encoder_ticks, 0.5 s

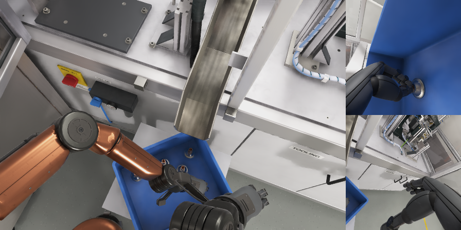R joints -47 45 -25 92 -38 27 57, 554 50 1069, 0 0 -100, 100 0 0, 81, tips 13 -10 103, 18 89 104, 3 90 105, -11 90 102. L joints 41 92 36 81 23 -23 -132, 561 144 661, 22 21 -95, -71 70 -1, 1, tips 13 -32 104, 19 -42 104, 6 -50 105, -8 -36 47. Torso joints 155. Camera 407 60 1650, 18 35 -92, 91 -41 2
1517,2555,1762,3095,1613,2351,2694,81,13,-10,103,18,89,104,3,90,105,-11,90,102,2516,3096,2458,2969,2309,1788,544,1,13,-32,104,19,-42,104,6,-50,105,-8,-36,47,155

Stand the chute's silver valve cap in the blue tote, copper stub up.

1517,2555,1762,3095,1613,2351,2694,81,13,-10,103,18,89,104,3,90,105,-11,90,102,2515,3095,2458,2969,2309,1788,544,11,13,-27,104,19,-48,104,6,-56,105,-8,-36,47,155
